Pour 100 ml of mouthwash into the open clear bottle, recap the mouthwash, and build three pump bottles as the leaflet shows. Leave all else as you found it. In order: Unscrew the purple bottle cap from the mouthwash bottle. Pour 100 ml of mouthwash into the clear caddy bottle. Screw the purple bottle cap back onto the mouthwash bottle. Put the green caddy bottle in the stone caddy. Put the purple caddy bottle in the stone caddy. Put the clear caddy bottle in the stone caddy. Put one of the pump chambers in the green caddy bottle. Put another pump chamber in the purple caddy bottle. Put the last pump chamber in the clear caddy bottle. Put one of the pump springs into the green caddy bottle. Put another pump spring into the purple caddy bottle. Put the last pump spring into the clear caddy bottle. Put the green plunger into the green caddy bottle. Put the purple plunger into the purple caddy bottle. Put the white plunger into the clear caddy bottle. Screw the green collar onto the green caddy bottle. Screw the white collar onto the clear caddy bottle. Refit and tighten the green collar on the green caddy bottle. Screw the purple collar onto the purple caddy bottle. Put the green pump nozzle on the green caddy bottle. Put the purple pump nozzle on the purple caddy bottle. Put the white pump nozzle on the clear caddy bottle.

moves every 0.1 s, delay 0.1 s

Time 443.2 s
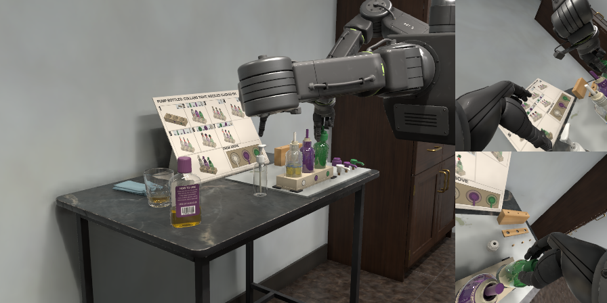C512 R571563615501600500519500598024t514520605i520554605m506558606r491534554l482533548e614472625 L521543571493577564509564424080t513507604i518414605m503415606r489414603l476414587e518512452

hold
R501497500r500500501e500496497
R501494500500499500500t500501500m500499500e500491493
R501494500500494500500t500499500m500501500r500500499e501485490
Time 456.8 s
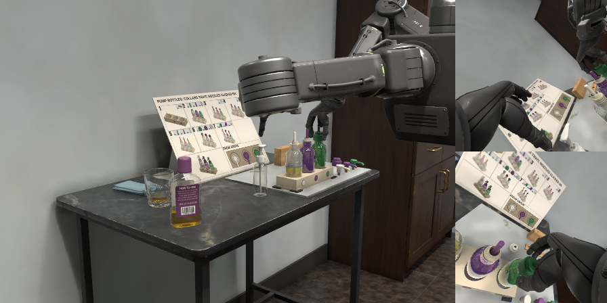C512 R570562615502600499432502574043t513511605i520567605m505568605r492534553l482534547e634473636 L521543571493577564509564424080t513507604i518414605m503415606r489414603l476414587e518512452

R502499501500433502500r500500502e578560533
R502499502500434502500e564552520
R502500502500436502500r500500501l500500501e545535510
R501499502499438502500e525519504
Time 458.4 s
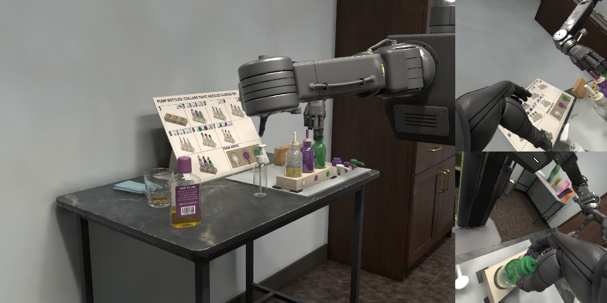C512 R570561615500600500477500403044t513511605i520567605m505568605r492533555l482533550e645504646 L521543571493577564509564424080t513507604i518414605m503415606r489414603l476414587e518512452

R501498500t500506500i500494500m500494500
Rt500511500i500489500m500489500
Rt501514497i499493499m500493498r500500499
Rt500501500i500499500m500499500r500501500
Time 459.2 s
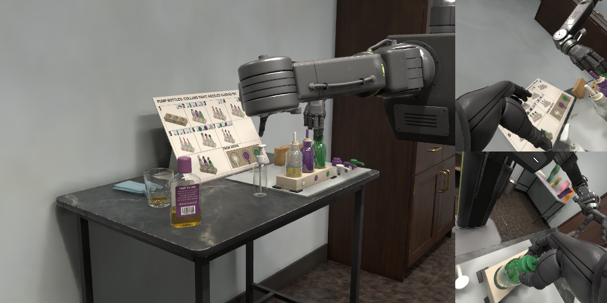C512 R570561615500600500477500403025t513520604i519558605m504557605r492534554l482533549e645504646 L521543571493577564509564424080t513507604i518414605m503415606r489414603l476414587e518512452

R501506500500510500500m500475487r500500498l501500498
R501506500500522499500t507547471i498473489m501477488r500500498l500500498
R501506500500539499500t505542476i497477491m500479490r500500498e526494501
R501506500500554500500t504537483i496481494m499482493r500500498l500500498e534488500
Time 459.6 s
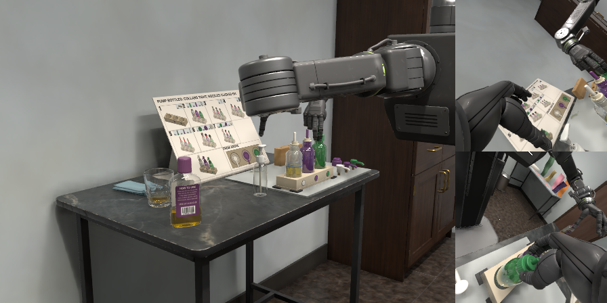C512 R570562615501600500458501409024t510520604i522556605m506558604r492534552l482533546e649503646 L521543571493577564509564424080t513507604i518414605m503415606r489414603l476414587e518512452

R501506500501561500500t506530488i496487496m498486495r500500498e531480498
R501506500500563501500t511522494i499492498m501490497r500500498l500501498e526481497
R501506500499562501500t516513498i499497500m499493499r500500498e520496498
R500505500499562502500t515509499i499499500m499495499r500501498l500501498e514508500
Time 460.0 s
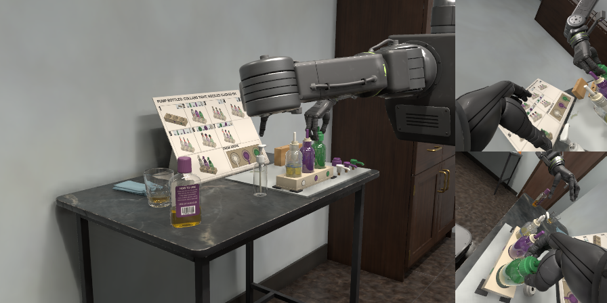C512 R571562615502600502411503455025t505520603i521557605m506558605r492534549l482533544e658498646 L521543571493577564509564424080t513507604i518414605m503415606r489414603l476414587e518513452

R500504499499563502500t512507500m499496500
R500502499500565503500t507507499m500498500l500501499
R499500499501568503500t510514497i498492498m500495499r499501500l500501501e472508502
R498499500501570503500t507526492i498487497m500489496r499501501l500500501e456498501
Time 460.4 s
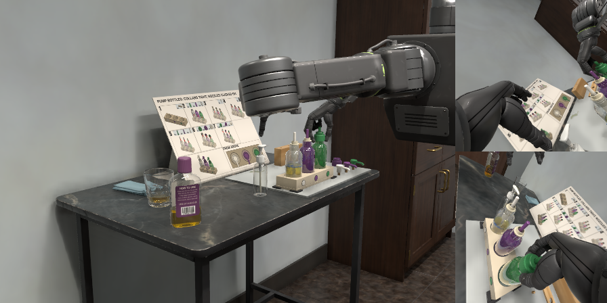C512 R571564615503600499403503523027t513519604i520558605m505558605r492535548l482535543e657501646 L521543571493577564509564424080t513507604i518414605m503415606r489414603l476414587e518513452

R498499499501570503500t507538483i497480493m500483492e437479494
R498499499502569502500t505541479i497477491m500481491r500501499e421450482
R500499500503569501500t503539481i497476491l500501499e413428465
R501497501503569500500t501533485i497478492m499485494e414423450
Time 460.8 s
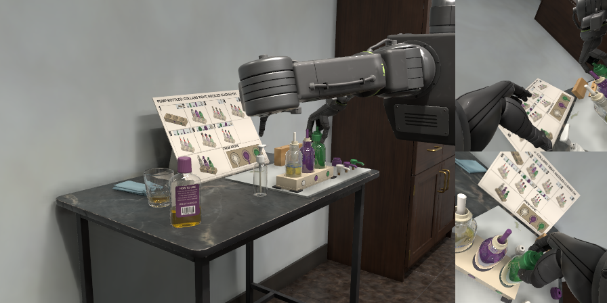C512 R570565614501600497445503583022t517522604i522557605m507556604r491536548l482534544e635490642 L521543572493577564509564424080t513507604i518414605m503415606r489414603l476414587e518512452

R502497502504559500500t501528489i496483495m498487496e433441453
R502496502503539500500t501518494i496489497m498491498
Rt501512496i498492498m499495500
Rt500509498i499493499m500497501
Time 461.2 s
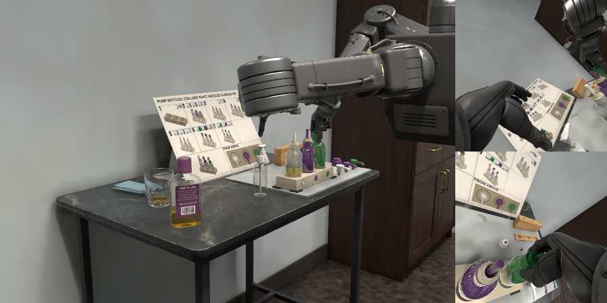C512 R570564615500600500493500600018t515524604i520555605m505553604r491536547l482535543e619476630 L520543571493577564509564424080t513507604i518414605m503415606r489414603l476414587e518512452

R502499500t499507499i499495499m501499501
R501499499500501500500t499505499m501501501
R501499499t499505499i499496499r500500501l500499501
Rt500504499i499497499m500501500r500499502
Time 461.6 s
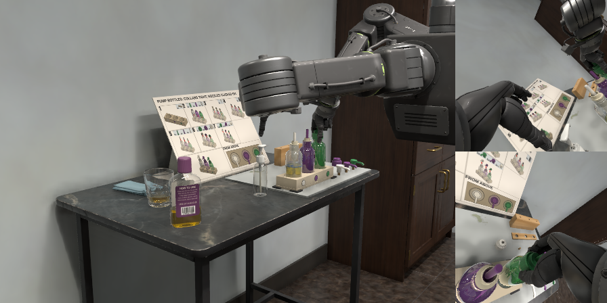C512 R570564615500600500495500600022t514521605i520556606m505555605r491536548l482535543e618475630 L521543571493577564509564424080t513507604i518414605m503415606r489414603l476414587e518512452

Rt500504499r500499503l501499502
R501499500t500503499i499498499r500500502e499498498
R501494500t500501500i500499500r500500499l500501500e501492496
R501490500500499500500t501500500i501500500l500500499e502486493
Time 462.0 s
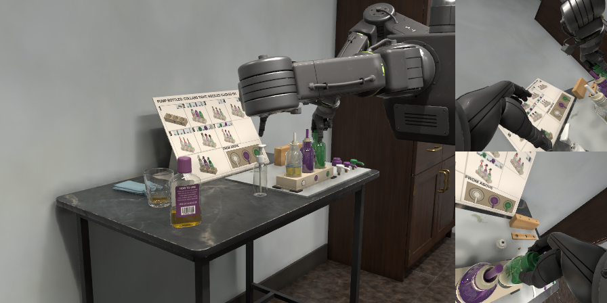C512 R570563615500600500495500600024t513520605i520557606m505556605r492535550l482534545e618475629 L521543571493577564509564424080t513507604i518414605m503415606r489414603l476414587e518512452

R501490500500493500500t500499500i500501500m500501500e504482491
R502494500500485500500t500499500i500502500m500502500r500501499l500500499e506480491
R501497500500467500500t500498500i500502500m500503500e518483499
R501499500499451500500t500495500i500506500m500506500r500500501l500500501e536496515
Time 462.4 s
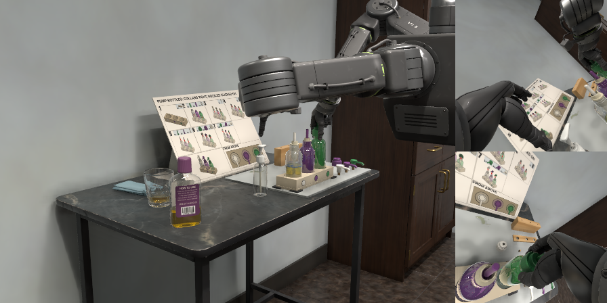C512 R570561615500600500480500598028t514518605i520559606m505558605r492536548l482535544e621469627 L521543571493577564509564424080t513507604i518414605m503415606r489414603l476414587e518512452

R501499499499438500500t499492500i500509500m500509500r500499504l501498502e558519535
R502499499499433500500i499507500l500499504e574542545
R502499500500431501500r500500503e582556544
R502499501500431501500t500499499r500500502l500500503e578558533
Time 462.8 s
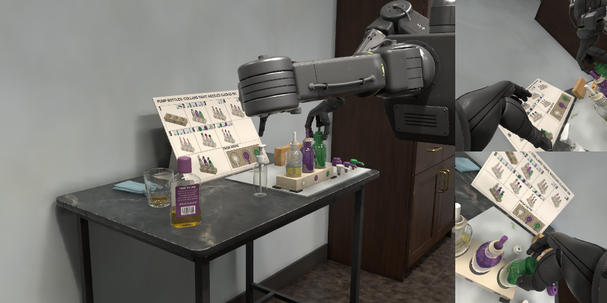C512 R570561614502600499421502562043t513511605i520567606m505566605r492535552l482533547e640477639 L521543571493577564509564424080t513507604i518414605m503415606r489414603l476414587e518512452

R502500502500431502500l501499502e566552521
R502500502500432502500r500500502l501499502e545534510
R501499502500436502500e527520505
R500498502499440503500r500500501e513522504
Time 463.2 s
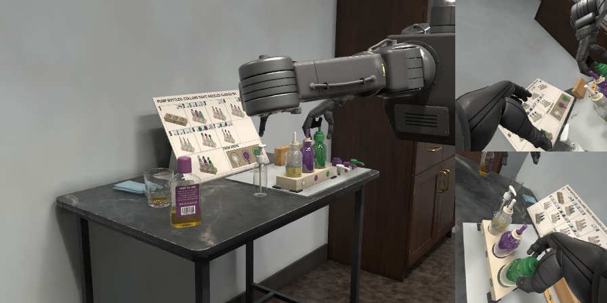C512 R571562615504600501400504491043t513511604i520567606m505567605r492535554l482532549e657490644 L521543571493577564509564424080t513507604i518414605m503415606r489414603l476414587e518512452

R499497501498441503500r500499501e501529505
R499498500498438502500
R500498499497434502500
R500498498497431501500
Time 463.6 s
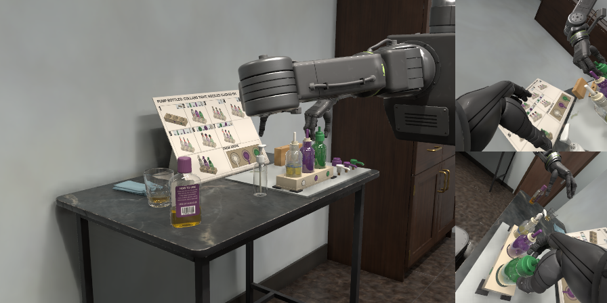C512 R571562615502600502428503431043t513511604i520567606m505567605r492534555l482532550e655498646 L521543571493577564509564424080t513507604i518414605m503415606r489414603l476414587e518512452

R500498497497439501500
R500498497497459501500
hold
hold
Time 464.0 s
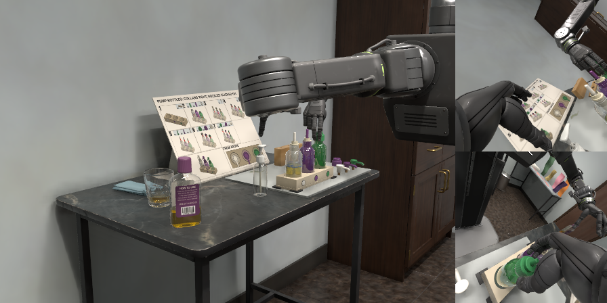C512 R570561615500600500473500404043t513511604i520567606m505567605r492534555l482532550e646504646 L521543571493577564509564424080t513507604i518414605m503415606r489414603l476414587e518512452

hold
hold
R502499500t500502500i500497499m500498500
R502499501t500508500i500492499m500492500
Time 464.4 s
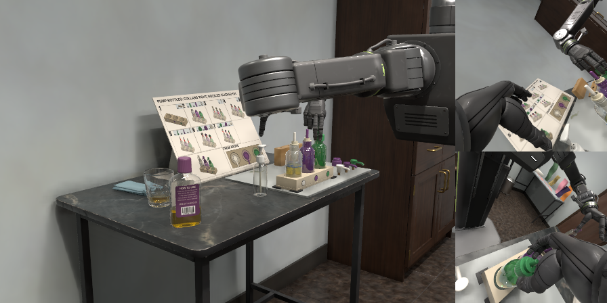C512 R570561615500600500475500403043t513511604i519567606m505567605r492534555l482532550e645504646 L521543571493577564509564424080t513507604i518414605m503415606r489414603l476414587e518512452

Rt500502501i500497500m500497500
R502499500t500515498i500493499m500494498r500500499
R502501500t499500500i500499500m500498500r500500501
R501503499501500500500t500503500i500496500m500496500
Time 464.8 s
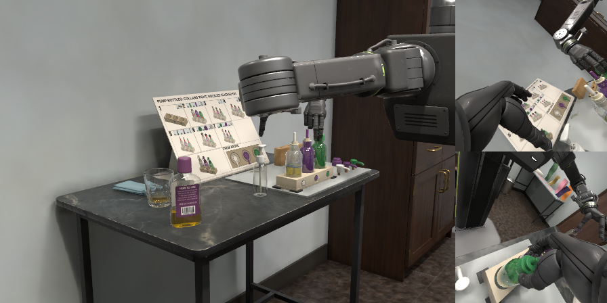C512 R571561615500600500475500403029t513519604i520561605m505561604r492534555l482532550e646504646 L521543571493577564509564424080t513507604i518414605m503415606r489414603l476414587e518512452

R501506499t501513497i499493499m500494499r499500500
R501508499500502500500t504535486i498483495m500486494r500500498l500501499e499501500
R501507500500511500500t507549470i497475490m499478489l500500498e505498500
R501506500500523500500t508548469i498475489m499478489r500500497l501500498
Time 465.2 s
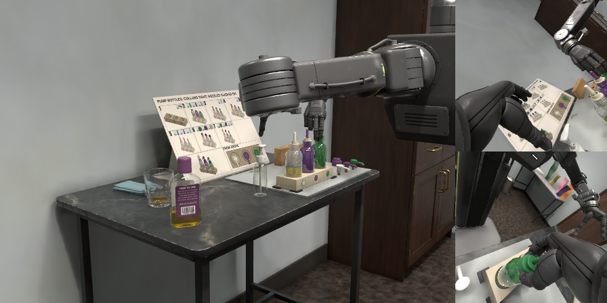C512 R571562615500600500472500404025t512521604i518559605m504558604r492534554l482533549e646504646 L521543571493577564509564424080t513507604i518414605m503415606r489414603l476414587e518512452

R501506500500540500500t509548469i499473489m500477489l501500498
R500505500500554500500i498472488r500500498l501500498
R501505500500561500500t510542475i492476491m503481492r500500498l500500498e529481498
R502505499500562501500t510536482i495479493m501484494r500500498l500500498e523479497
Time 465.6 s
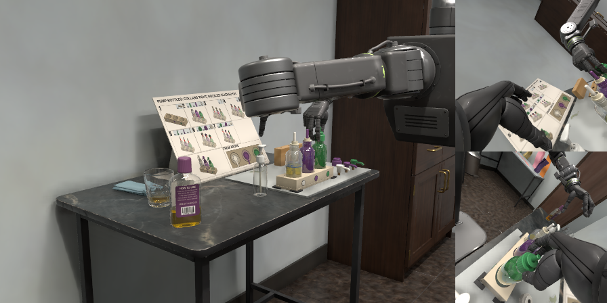C512 R570563616501600501428502430020t506524602i522559605m504555603r492534552l483533546e655500646 L521543571493577564509564424080t513507604i518414605m503415606r489414603l476414587e518513452

R502504498500561501500t513529488i496483495m501489496r500500498l500500498e519493499
R501504497499561502500t516521493i495487496m502494498r500500498e511508500
R501503498499564502500t519513497i496492498m501497499r500501498l500501498
R500503499500568503500t512507500i498495499m500497500r500501498
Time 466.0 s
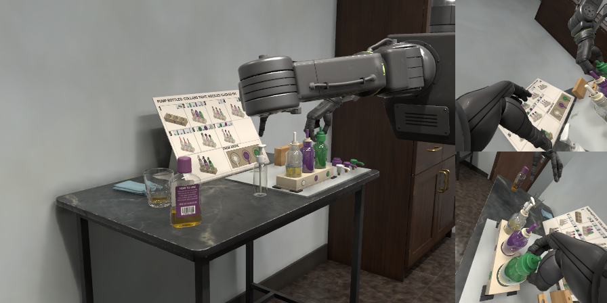C512 R571564615503600500401503490004t511535600i519553603m505551602r492534549l482533544e660500646 L521543571493577564509564424080t513507604i518414605m503415606r489414603l476414587e518512452

R499499499501570503500t502495503i500499501m500502502e468508502
R498499497502570503500t501494503r500501499l500501500e449493500
R498499496502570503500t503486505i501505502m500504502r500499504l500499504e431473492
R498499496502570502500t505484504e416444478
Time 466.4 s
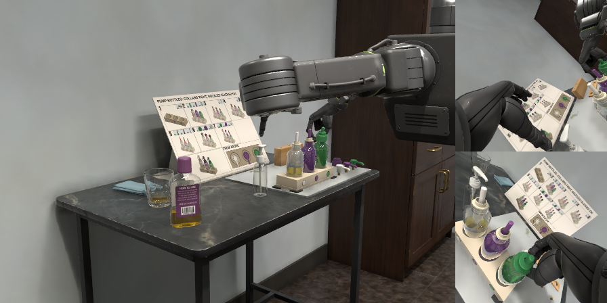C512 R571564616502600498421503562008t506532601i519553605m505553604r492535549l482534544e648499646 L521543572493577564509564424080t513507604i518414605m503415606r489414603l476414587e518512452

R499500497503570501500t509484504e409427461
R499499499504571500500t511490503i500501500r500500505l500500504e411427448
R500497502504560499500t503500500e432445450
R501496502503539500500t500504499
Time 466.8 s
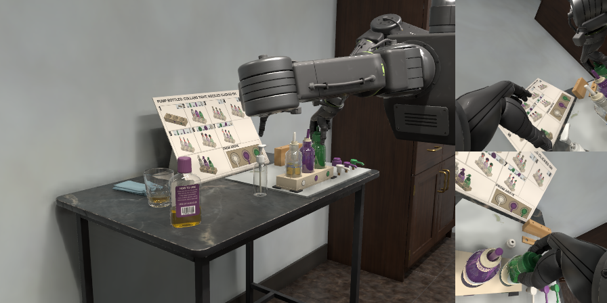C512 R571565615501600498484502599027t514517605i520557605m505557605r492534555l482533549e622478633 L520543571493577564510564424080t513507604i518414605m503415606r489414603l476414587e518512452

R502497502502520500500t498505499
hold
Rt499504500
hold
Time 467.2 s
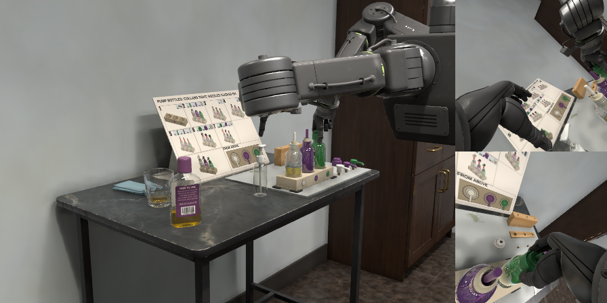C512 R571564615500600500501500600024t512520605i520558606m505557605r492534556l482533550e617475629 L521543571493577564509564424080t513507604i518414605m503415606r489414603l476414587e518512452

hold
Rt500504499i500498499
Rt500503499m500501500
R501495500t500496499i500504499m500508500e500494497
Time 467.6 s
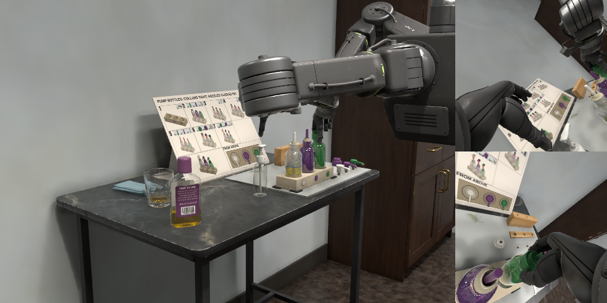C512 R571564615501600500501500600024t512521605i520558605m505557605r492534556l482533550e617475629 L521543571493577564509564424080t513507604i518414605m503415606r489414603l476414587e518512452

R501489500t500490500i500510500m500513500e502488494
R501488500500495500500t501489500i500511500e504482491
R501492500500488500500t501493500i500506500m500504500e505480490
R501496500500472500500t500498500i500501500e513482496
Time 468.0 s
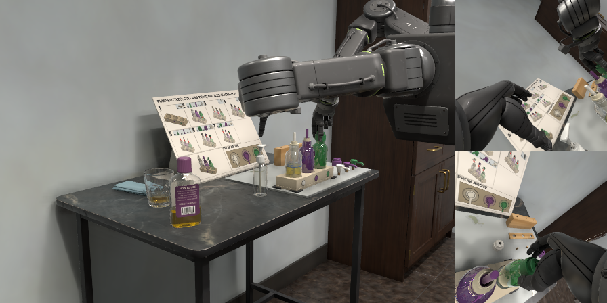C512 R571561615500600500497500600045t513512604i520568605m505569605r492534556l482533550e618470626 L521543571493577564509564424080t513507604i518414605m503415606r489414603l476414587e518512452

R501498500500455500500e528490508
R502499500500441500500m500499500e550511530
R502500499499433500500e569534545
R502500499499430500500e581552548
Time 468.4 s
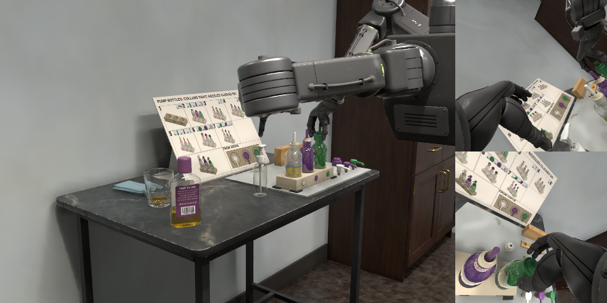C512 R570561615502600499444501583043t512512604i520568605m505567605r492534556l482533550e630471633 L521543571493577564509564424080t513507604i518414605m503415606r489414603l476414587e518512452

R502499500500430501500e583559540
R502499501500430502500e574557527
R503499501500429502500e558541515
R502499502500433502500
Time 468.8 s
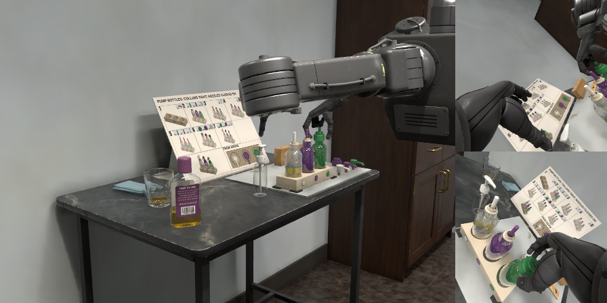C512 R571562614504600500402504519043t512512604i520568605m505567605r492534556l482533550e653487644 L521543571493577564509564424080t513507604i518414605m503415606r489414603l476414587e518512452

R500498502499438503500e520518504
R498497502499442503500e507527505
R498498501498440502500
R500498500498435501500
